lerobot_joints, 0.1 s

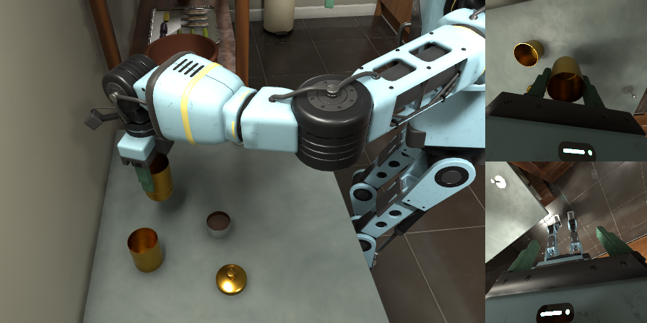R joints 102 29 -72 130 104 -104 103, 284 -95 316, 0 0 -100, 0 -100 0, 110. L joints 90 54 -83 68 85 -86 14, 538 457 157, -1 0 -100, 0 -100 0, 57. Torso joints 504. Base. Camera 242 900 711, 18 -67 -72, -96 -27 0
{"right_j1.pos": 102.3, "right_j2.pos": 29.5, "right_j3.pos": -71.5, "right_j4.pos": 130.1, "right_j5.pos": 103.7, "right_j6.pos": -103.7, "right_j7.pos": 102.5, "right_grip.pos": 100, "left_j1.pos": 90.0, "left_j2.pos": 53.5, "left_j3.pos": -82.9, "left_j4.pos": 67.6, "left_j5.pos": 84.9, "left_j6.pos": -86.3, "left_j7.pos": 13.8, "left_grip.pos": 52, "t1.pos": 504.4, "forward.pos": 0.0, "left.pos": 0.0, "turn_left.pos": 0.0}

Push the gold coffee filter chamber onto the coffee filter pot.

{"right_j1.pos": 102.2, "right_j2.pos": 29.5, "right_j3.pos": -71.6, "right_j4.pos": 130.0, "right_j5.pos": 103.6, "right_j6.pos": -103.7, "right_j7.pos": 102.4, "right_grip.pos": 100, "left_j1.pos": 90.6, "left_j2.pos": 54.9, "left_j3.pos": -82.4, "left_j4.pos": 60.2, "left_j5.pos": 85.3, "left_j6.pos": -86.8, "left_j7.pos": 5.1, "left_grip.pos": 42, "t1.pos": 505.0, "forward.pos": -0.1, "left.pos": 0.0, "turn_left.pos": 0.0}
